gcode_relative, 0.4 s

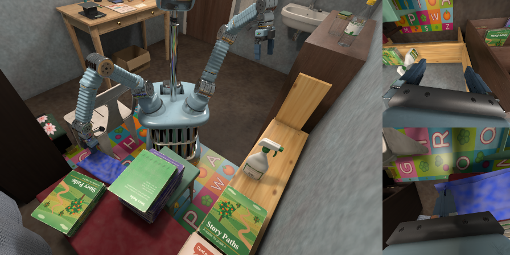R 357 -496 483, -3 -3 -100, 63 78 -4, 3. L 206 452 1010, 29 17 -94, -50 87 0, 94. Camera 1108 -86 1476, -66 14 -73, 14 99 7

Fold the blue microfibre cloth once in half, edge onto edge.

T1 G91 G1 X-1.2 Y5.6 Z7.0 A-9.2 B7.3 C-0.6 S2.1
